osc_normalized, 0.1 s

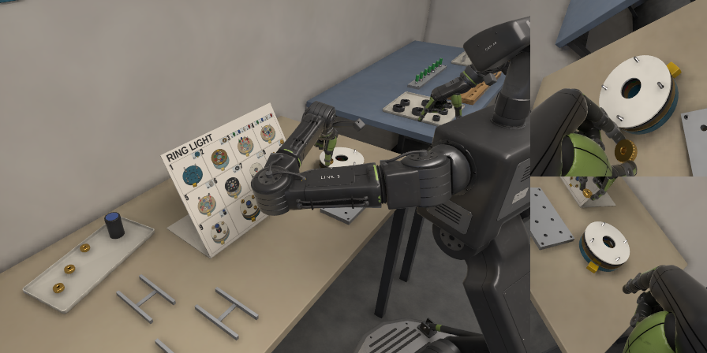R 328 -230 1040, 0 2 -100, 71 71 1, 72, tips 15 -12 123, 15 105 124, 7 44 75, -10 40 67, -21 39 59. L 449 116 953, -1 0 -100, -65 76 0, 10, tips 15 -29 124, 15 -64 126, 7 -44 68, -10 -42 60, -21 -40 55. Base. Camera -370 855 1614, 71 -44 -55, -54 -84 -2

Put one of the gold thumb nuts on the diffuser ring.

[0.000, 0.000, 0.000, 0.000, 0.000, 0.000, -0.49, 0.000, 0.000, 0.000, 0.000, 0.000, 0.000, 0.000, 0.000, 0.000, 0.000, 0.000, 0.000, 0.000, 0.000, 0.000, 0.091, -0.082, -0.002, 0.002, -0.007, 0.032, 1.00, 0.000, 0.000, 0.000, 0.000, 0.000, 0.000, 0.000, 0.000, 0.000, 0.000, 0.000, 0.000, 0.000, 0.000, 0.000, 0.000, 0.000, 0.000]
